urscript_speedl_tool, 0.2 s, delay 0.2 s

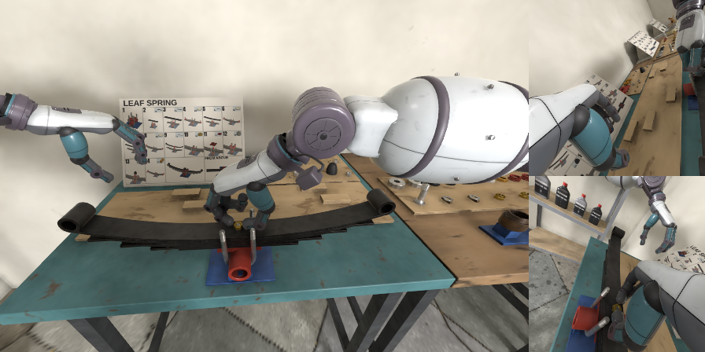R -52 298 304, -7 100 1, -97 -7 25, 6, tips 24 39 133, 27 76 135, 9 55 84. L -335 228 427, 19 97 18, -69 26 -68, 57, tips 21 -19 153, 30 -97 155, 6 -96 155. Base. Head -4 31. Camera 398, 0 52 86, 100 0 0

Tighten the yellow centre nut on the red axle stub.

speedl(in_tool([-0.001, 0.003, -0.002, 0.00, 0.04, -0.70]), a=5) # right
rq_move(241) # right
set_thumb([0.000, 0.000, 0.000]) # right
set_index([0.000, 0.000, 0.000]) # right
set_middle([0.000, 0.000, 0.012]) # right
speedl(in_tool([0.000, 0.000, 0.000, 0.00, 0.00, 0.00]), a=5) # left
rq_move(134) # left
set_thumb([0.000, 0.000, 0.000]) # left
set_index([0.000, 0.000, 0.000]) # left
set_middle([0.000, 0.000, 0.000]) # left
set_base([0.000, 0.000, 0.00])
set_head([0.00, 0.00])
